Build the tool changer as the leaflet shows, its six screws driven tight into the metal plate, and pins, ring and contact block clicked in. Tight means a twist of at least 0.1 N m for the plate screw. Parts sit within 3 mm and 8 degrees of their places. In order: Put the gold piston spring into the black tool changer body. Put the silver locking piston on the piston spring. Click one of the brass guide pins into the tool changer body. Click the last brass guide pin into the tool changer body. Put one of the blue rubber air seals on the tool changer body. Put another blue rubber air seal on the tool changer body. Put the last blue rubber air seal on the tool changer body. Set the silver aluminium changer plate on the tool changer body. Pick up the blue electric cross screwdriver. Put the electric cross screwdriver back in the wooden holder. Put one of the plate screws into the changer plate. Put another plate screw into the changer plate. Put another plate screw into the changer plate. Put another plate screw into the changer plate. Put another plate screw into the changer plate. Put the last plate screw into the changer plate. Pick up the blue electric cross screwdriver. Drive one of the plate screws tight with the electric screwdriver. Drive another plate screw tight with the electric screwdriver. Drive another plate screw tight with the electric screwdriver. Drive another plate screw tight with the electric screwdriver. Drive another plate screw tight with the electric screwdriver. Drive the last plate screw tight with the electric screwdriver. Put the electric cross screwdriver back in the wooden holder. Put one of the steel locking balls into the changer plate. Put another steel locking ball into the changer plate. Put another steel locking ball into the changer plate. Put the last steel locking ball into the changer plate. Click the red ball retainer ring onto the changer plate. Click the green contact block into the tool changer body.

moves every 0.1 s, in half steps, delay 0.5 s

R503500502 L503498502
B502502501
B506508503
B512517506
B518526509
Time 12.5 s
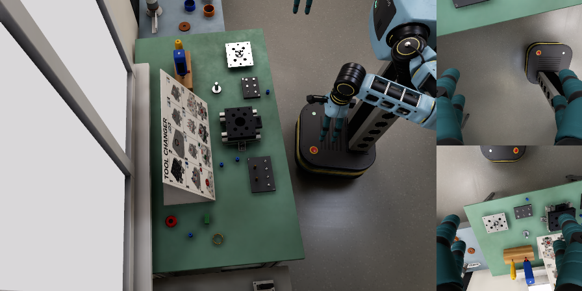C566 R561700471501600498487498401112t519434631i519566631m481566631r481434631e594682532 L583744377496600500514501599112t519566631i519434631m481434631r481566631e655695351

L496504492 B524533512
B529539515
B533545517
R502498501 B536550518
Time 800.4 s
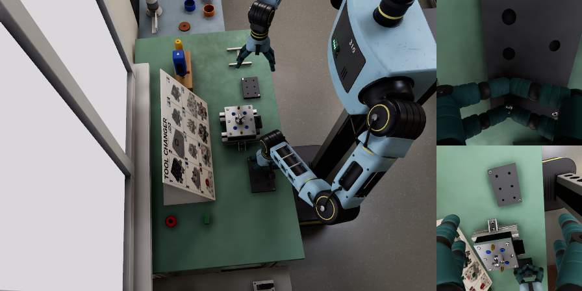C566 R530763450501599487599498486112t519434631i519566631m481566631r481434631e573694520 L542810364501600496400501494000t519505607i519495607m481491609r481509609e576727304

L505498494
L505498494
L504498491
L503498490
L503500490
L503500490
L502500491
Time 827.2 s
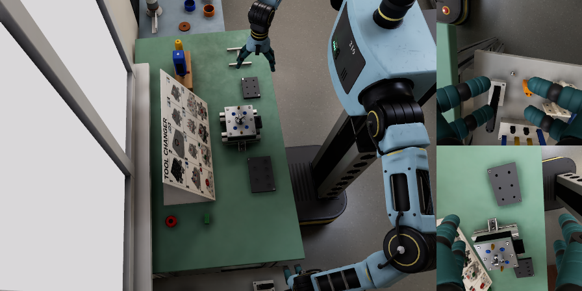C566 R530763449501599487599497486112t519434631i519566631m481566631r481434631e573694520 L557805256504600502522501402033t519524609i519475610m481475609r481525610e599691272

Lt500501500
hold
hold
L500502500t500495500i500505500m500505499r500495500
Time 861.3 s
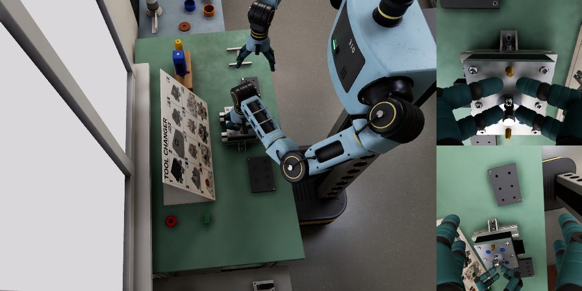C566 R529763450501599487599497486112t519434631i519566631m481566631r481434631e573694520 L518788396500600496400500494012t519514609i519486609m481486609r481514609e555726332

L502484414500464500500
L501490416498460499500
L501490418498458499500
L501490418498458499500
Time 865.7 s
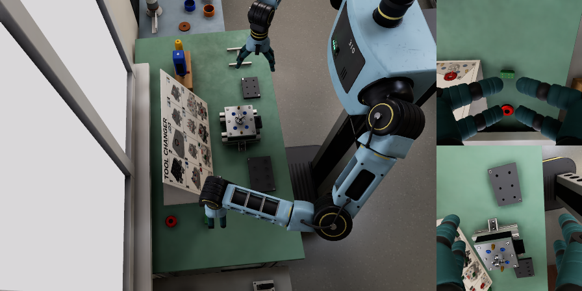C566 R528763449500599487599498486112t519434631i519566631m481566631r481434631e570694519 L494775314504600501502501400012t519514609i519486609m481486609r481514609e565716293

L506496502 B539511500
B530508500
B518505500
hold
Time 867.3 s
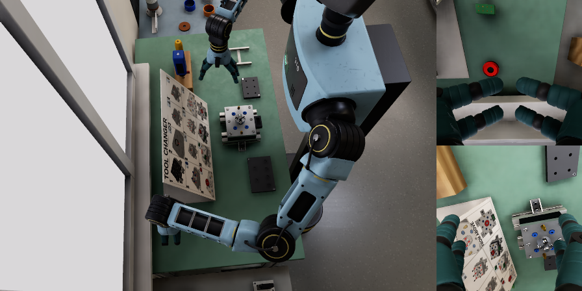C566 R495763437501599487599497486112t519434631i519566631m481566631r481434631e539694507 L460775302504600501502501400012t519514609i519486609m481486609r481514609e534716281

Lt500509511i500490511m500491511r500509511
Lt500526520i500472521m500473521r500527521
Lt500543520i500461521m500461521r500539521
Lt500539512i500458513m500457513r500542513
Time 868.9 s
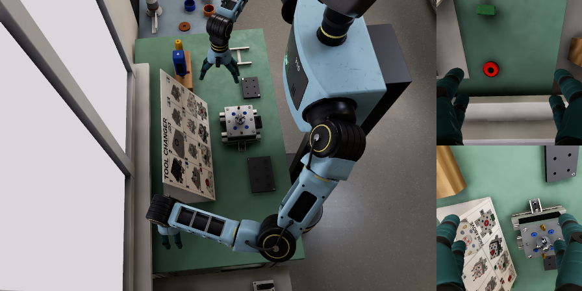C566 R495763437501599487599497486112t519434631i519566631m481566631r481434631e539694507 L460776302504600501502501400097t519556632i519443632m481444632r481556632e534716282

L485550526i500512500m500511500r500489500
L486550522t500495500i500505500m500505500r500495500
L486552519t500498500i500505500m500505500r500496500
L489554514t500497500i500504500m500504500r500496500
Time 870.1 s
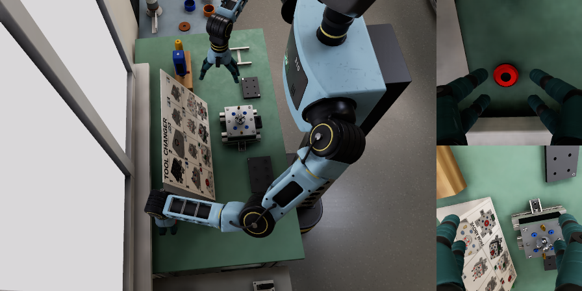C566 R495763437501599487599497486112t519434631i519566631m481566631r481434631e539694507 L453800313504600501502501400048t519532631i519468631m481468631r481532631e523721299

hold
hold
Lt500497500i500504500m500504500r500496500
L501500498t500495500i500505500m500505500r500495500
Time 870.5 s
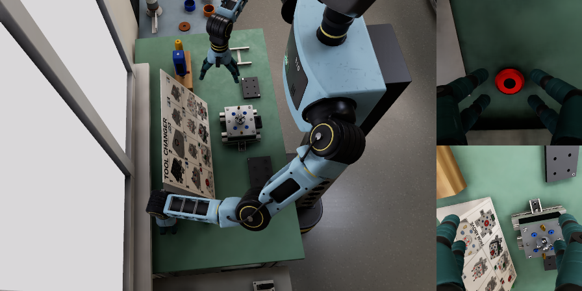C566 R495763437501599487599497486112t519434631i519566631m481566631r481434631e539694507 L453805314504600501502500400047t519532631i519468631m481468631r481532631e522722302

L501502498i500505500m500505500r500495500
L500506497i500505499m500505499r500495499
L500508497i500502500m500502500r500498500
L501510498
L501508498
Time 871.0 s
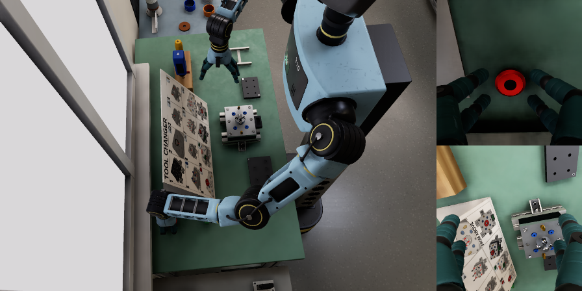C566 R495763437501599487599497486112t519434631i519566631m481566631r481434631e539694507 L453806314504600500502500400043t519529631i519470631m481470631r481530631e522722302

L501508498
L500506500
hold
hold
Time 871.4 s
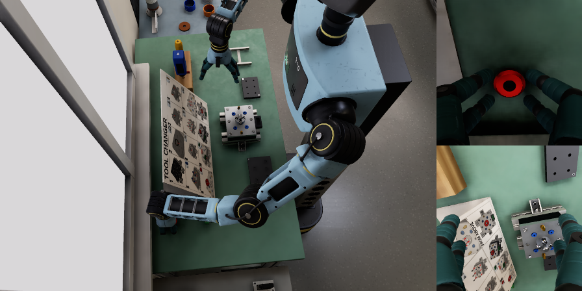C566 R495763437501599487599497486112t519434631i519566631m481566631r481434631e539694507 L452807314504600500502500400037t519527631i519474631m481473631r481527631e521722303

hold
L504500498
L504502498
hold
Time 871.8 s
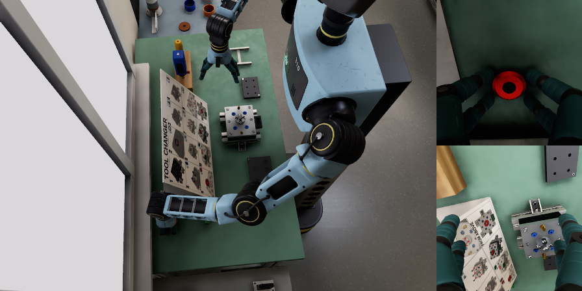C566 R495763437501599487599497486112t519434631i519566631m481566631r481434631e539694507 L452808314504600500502500400037t519527631i519474631m481473631r481527631e520721305

L503504500
hold
hold
Li500499500
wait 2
Lt500495500i500505500m500505500r500495500
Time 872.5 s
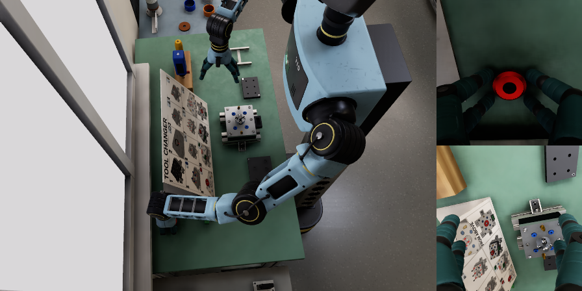C566 R496763437501599487599497486112t519434631i519566631m481566631r481434631e539694507 L452809314504600501502501400037t519527631i519474631m481473631r481527631e520721305

hold
L504504498t500495500r500495500
Lt500495500i500505500m500505500r500495500
Lt500495500i500505500m500505500r500495500
Lt500499500i500505500m500505500r500495500
Lt500501500i500500499m500505500r500495500
Lt500499500i500501500m500501500r500499500
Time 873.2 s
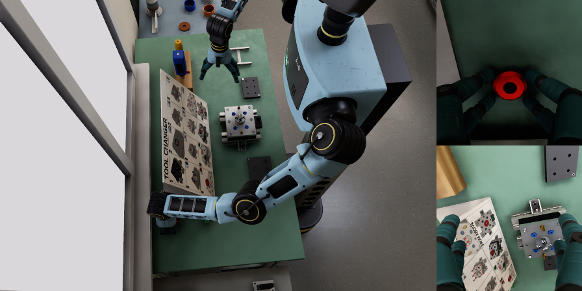C566 R496763437501599487599497486112t519434631i519566631m481566631r481434631e539694507 L452809314504600501502500400030t519523631i519477631m481476631r481524631e520721305

Lt500488496i500517494m500516494r500484494
Lt500478491i500531486m500530485r500471485
L504504498t500473487i500539478m500538478r500463478
Lm500533480r500469481
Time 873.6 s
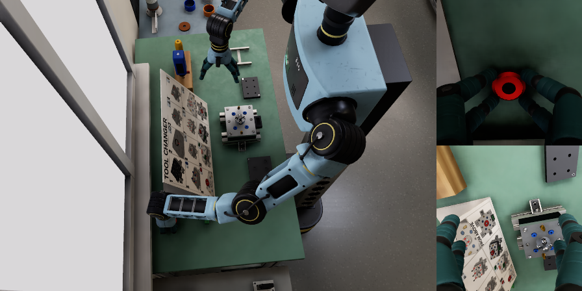C566 R496763437501599487599497486112t519434631i519566631m481566631r481434631e539694507 L452808314504600501502500400027t519522631i519478631m481480631r481519631e520721305

Li500538477m500528483r500473484
Lt499479490i500535480m500525485r500475485
Lm500525484r500474484
L507506498
L507504498
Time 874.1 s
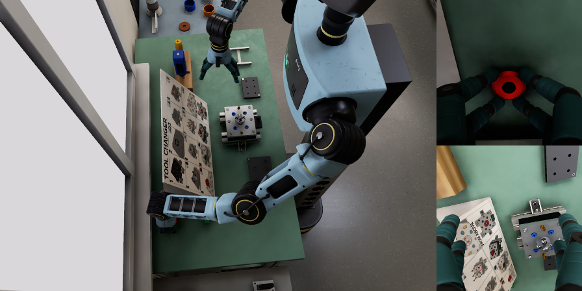C566 R495763437501599487599497486112t519434631i519566631m481566631r481434631e539694507 L452808314503600500502500400021t520517630i519480631m481488629r481511628e520721305

L505502496
L505500496
L505498496
L505496496
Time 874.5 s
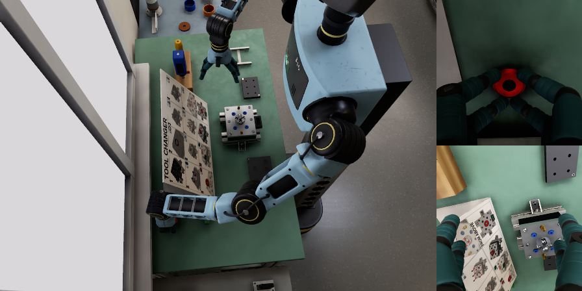C566 R496763437501599487599497486112t519434631i519566631m481566631r481434631e539694507 L452808314504600501502500400016t520516629i519483630m481492628r481509628e520721305

Lt498480491i500532482m500523485r500476485
Lt498485494i500525489m500516491r500483491
hold
hold
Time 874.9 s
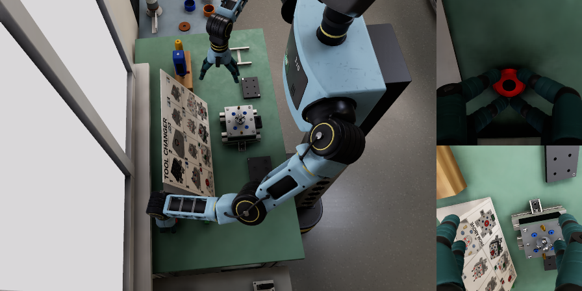C566 R495763437501599487599497486112t519434631i519566631m481566631r481434631e539694507 L452808314504600500502500400016t520516629i519483630m481492628r481509628e520721304

hold
hold
hold
hold
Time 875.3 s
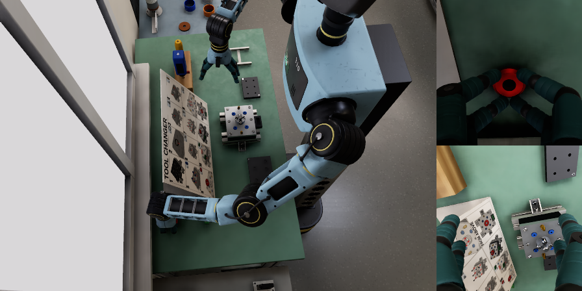C566 R495763437501599487599497486112t519434631i519566631m481566631r481434631e539694507 L452808313504600500502500400016t520516629i519483630m481492628r481508628e521721304

hold
Lt499487495i500522490m500513493r500486493
Lt499496499i500510496m500501499r500498499
Lt499507501i500496500m500487502r500513502
Lt499511501i500490501m500482503r500518503
L503500500t499512501i500488501m500481503r500520503
Lt499508501m500489502r500511502
Lt499502501i500496501r500504501
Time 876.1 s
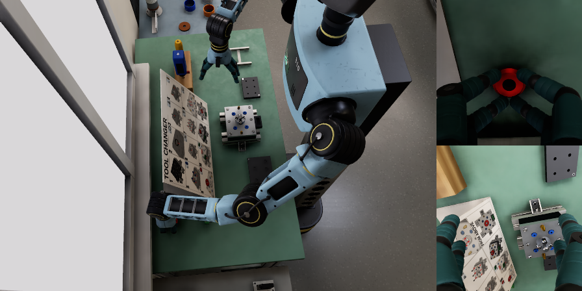C566 R495763437501599487599497486112t519434631i519566631m481566631r481434631e539694507 L452808313504600500502500400017t520516629i519483630m481492628r481509628e521721304

hold
Li500501500
L504498501t500499500i500501500
L506500502
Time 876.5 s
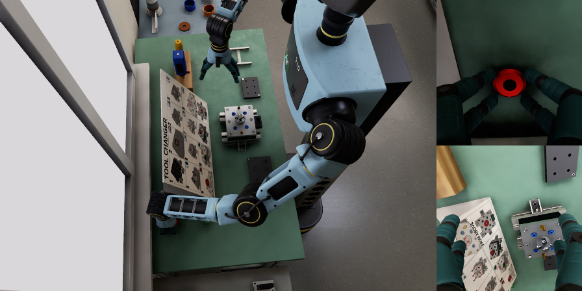C566 R495763437501599487599497486112t519434631i519566631m481566631r481434631e539694507 L452808313504600500502500400038t519527631i519474631m481475631r481526631e521721304

L507500500
L506502499
hold
hold
L503500500
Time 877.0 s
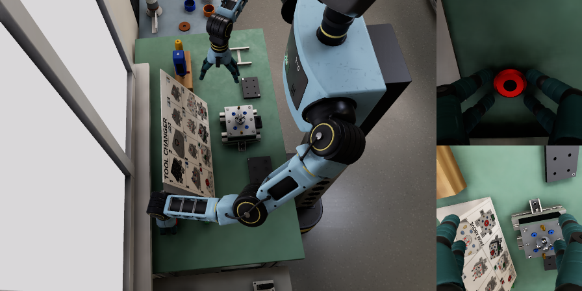C566 R495763437501599487599497486112t519434631i519566631m481566631r481434631e539694507 L452808314504600500502500400038t518527631i519473631m481473631r481527631e521722304

hold
hold
hold
L502500497
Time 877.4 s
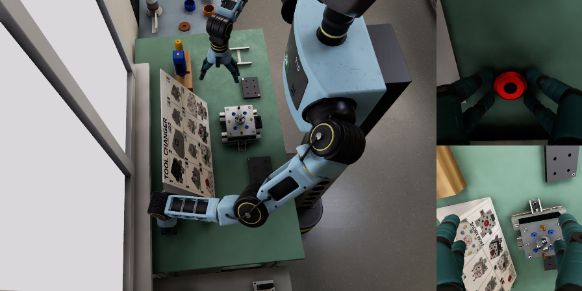C566 R495763437501599487599497486112t519434631i519566631m481566631r481434631e539694507 L453808314504600500502500400037t518527631i519473631m481473631r481527631e521722304

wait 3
Lt500495500i500505500m500505500r500495500
hold
Lt500495500i500505500m500505500r500494500
Lt500495500i500505500m500505500r500494500
Lt500495500i500505500m500505500r500495500
Lt500497500i500501500m500505500r500494500
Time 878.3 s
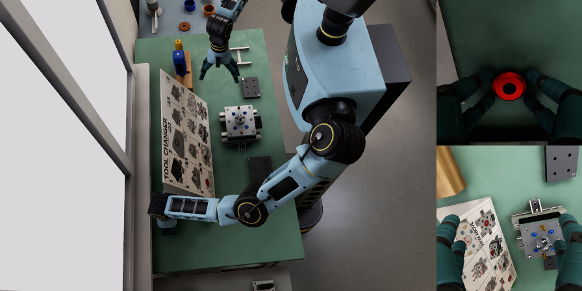C566 R495763437501599487599497486112t519434631i519566631m481566631r481434631e539694507 L453808313504600500502500400037t518527631i519473631m481473631r481527631e521722304

L503500500t500498499i500503499m500503499r500496499
L503502500t500495498i500509497m500508497r500492497
Lt500492497i500513496m500512496r500488495
Lt500493498i500511497m500510497r500490497
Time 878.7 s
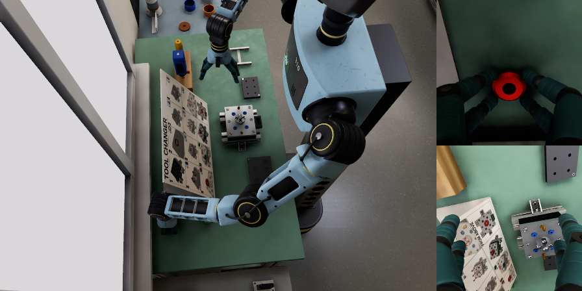C566 R495763437501599487599497486112t519434631i519566631m481566631r481434631e539694507 L453808313504600500502500400026t518521631i519479631m481479631r481520631e521722304

Li500511497m500510497r500490497
Lt500492497i500513496m500511496r500489496
Lm500512496r500488496
hold
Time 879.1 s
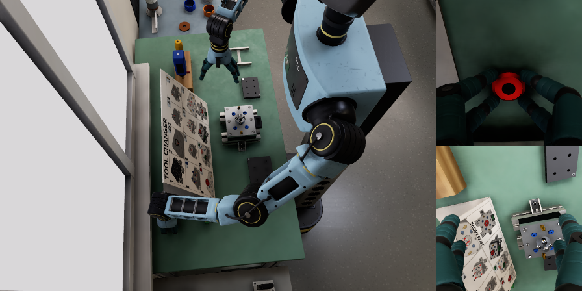C566 R495763437501599487599497486112t519434631i519566631m481566631r481434631e539694507 L453809313504600500502500400023t518519631i519480631m481481631r481518631e521722304

hold
hold
hold
hold
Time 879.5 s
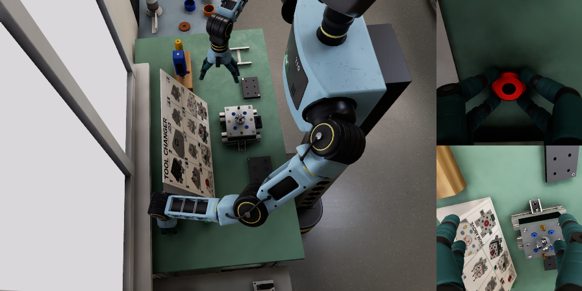C566 R495763437501599487599497486112t519434631i519566631m481566631r481434631e539694507 L453809313504600500502500400022t519518630i519480631m481481631r481518631e521722304

L503498500
hold
L503494500
L501490498t500494498i500511496m500509497r500491497
L501488498t500495499i500509497m500507498r500494498
L502488497
L504490498t500496499m500505498r500494498
L503492500i500505499m500504499
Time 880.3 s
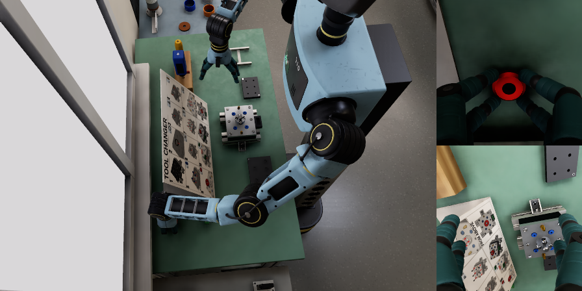C566 R495763437501599487599497486112t519434631i519566631m481566631r481434631e539694507 L453808313504600500502500400022t519518630i519480631m481482631r481517631e521722303

hold
hold
hold
hold
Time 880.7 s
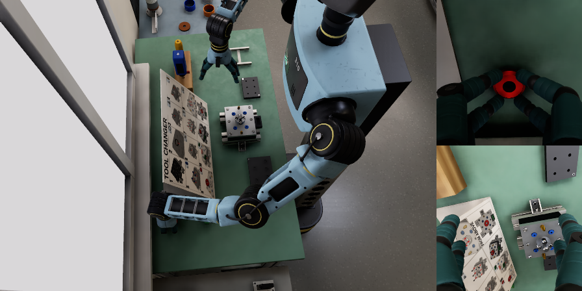C566 R495763437501599487599497486112t519434631i519566631m481566631r481434631e539694507 L453807313504600500502500400014t519515630i519485629m481486629r481514630e522722302

L503500500
hold
L503502500
L503504500
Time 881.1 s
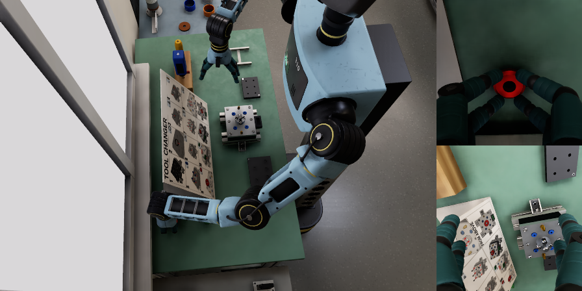C566 R495763437501599487599497486112t519434631i519566631m481566631r481434631e539694507 L453806313504600500502500400013t519515630i519485630m481486630r481514630e522722302

L502504501
hold
L500500500
hold
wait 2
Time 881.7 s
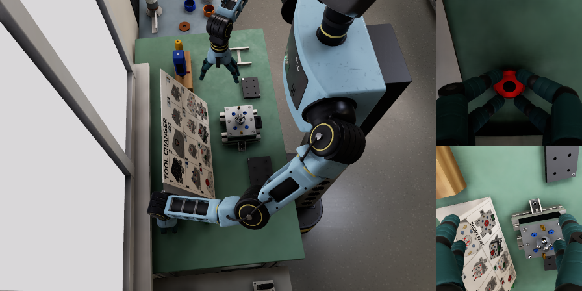C566 R495763437501599487599497486112t519434631i519566631m481566631r481434631e539694507 L453807313504600500502500400013t519515630i519485630m481486630r481514630e522722303

Lt500499500i500503499m500502499r500497499
Lt500506501i500496500m500495500r500505500
Lt500513501i500487501m500486501r500513501
Lt500515501i500484501m500483501r500516501
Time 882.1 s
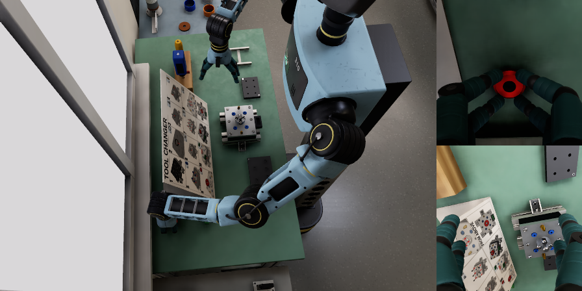C566 R495763437501599487599497486112t519434631i519566631m481566631r481434631e539694507 L453807313504600500502500400013t519515630i519485630m481486630r481514630e521722303

Lm500487501r500513501
hold
hold
hold
L503498500
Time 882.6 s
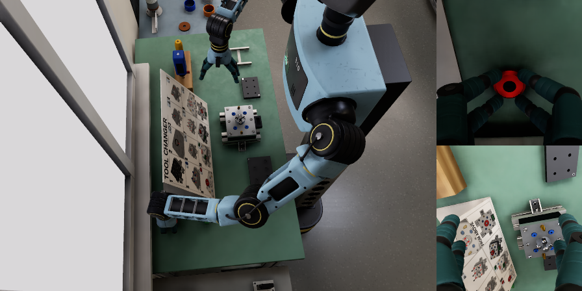C566 R495763437501599487599497486112t519434631i519566631m481566631r481434631e539694507 L453807313504600500502500400027t519523631i519479630m481480630r481520630e521722303

L503496500
L503492500
L504490501
L506488499
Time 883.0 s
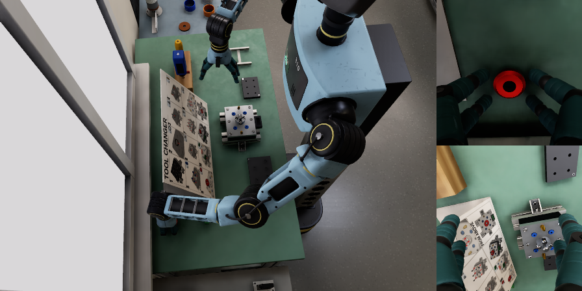C566 R495763437501599487599497486112t519434631i519566631m481566631r481434631e539694507 L453807313504600500502500400044t519530631i519469631m481470631r481530631e521722303

hold
L504494498
hold
hold
hold
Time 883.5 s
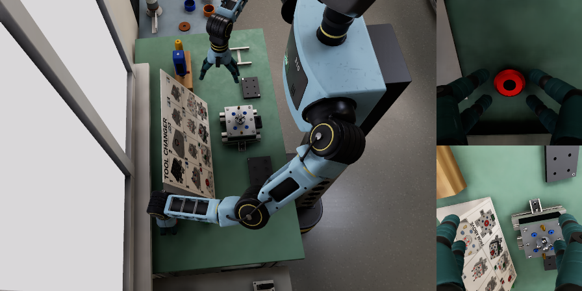C566 R495763437501599487599497486112t519434631i519566631m481566631r481434631e539694507 L453806313504600500502500400044t519530631i519469631m481470631r481530631e522722302

Lt500502501i500498501m500498501r500502501
Lt500511503i500490503m500489503r500511503
Lt500523503i500477503m500477503r500523503
Lt500527500i500470500m500469500r500531500
Lt500526498i500473498m500473498r500527498
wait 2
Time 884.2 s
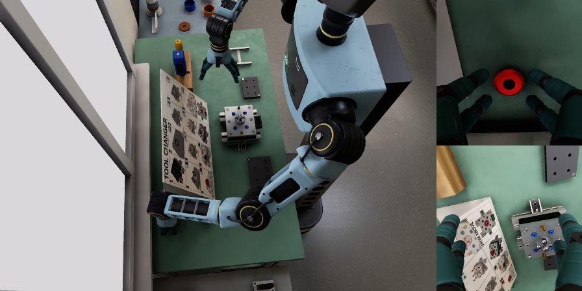C566 R495763437501599487599497486112t519434631i519566631m481566631r481434631e539694507 L453805313504600500502500400047t519531631i519468631m481469631r481531631e522722301

hold
hold
Lt499488499i500511499m500511499r500489499
hold
